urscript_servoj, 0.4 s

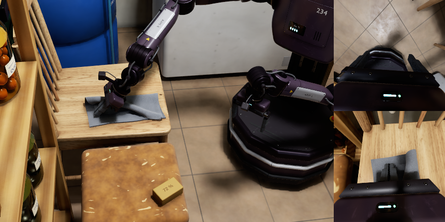R joints 84 45 -107 54 -45 -23 140, 695 -505 477, 47 -43 -77, -67 -74 0, 3. L joints 8 -5 -43 105 4 -115 40, 372 -46 462, 0 0 -100, 0 -100 0, 110. Torso joints 332. Camera 1468 343 1586, -59 -41 -70, -60 80 3
servoj([1.4626, 0.7923, -1.8699, 0.9444, -0.7877, -0.4060, 2.4436]) # right
rq_move(247) # right
servoj([0.1391, -0.0890, -0.7539, 1.8410, 0.0702, -2.0025, 0.6942]) # left
rq_move(0) # left
set_torso([0.332])

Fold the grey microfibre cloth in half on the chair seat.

servoj([1.4631, 0.8116, -1.8703, 0.9621, -0.7835, -0.4074, 2.4392]) # right
rq_move(255) # right
